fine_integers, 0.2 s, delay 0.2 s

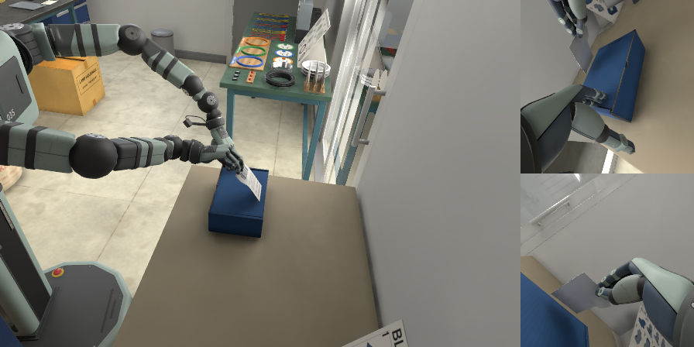R 682 -14 1007, 72 -17 -67, 65 -15 74, 0, tips 13 34 104, 17 42 105, 4 44 105, -10 39 101. L 630 145 910, -6 -6 -100, -64 76 -1, 81, tips 12 10 103, 18 -88 104, 3 -90 105, -11 -90 102. Base. Camera 607 -808 1628, 13 77 -62, 99 -10 9
68241,-1360,100719,18830,14925,6652,0,1277,3400,10443,1691,4240,10499,403,4368,10488,-1021,3868,10104,62990,14503,90999,10511,-28768,544,8060,1250,1023,10324,1797,-8847,10447,279,-8984,10529,-1075,-9028,10200,0,0,0

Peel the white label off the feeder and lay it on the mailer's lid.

67780,-1216,98517,18820,14930,6644,0,1382,4206,10188,1697,3609,10240,332,4119,10434,-1021,3873,10103,62995,14499,90949,10509,-28769,526,8027,1256,964,10365,1807,-8874,10404,387,-8975,10528,-1100,-9034,10214,3,-9,-1
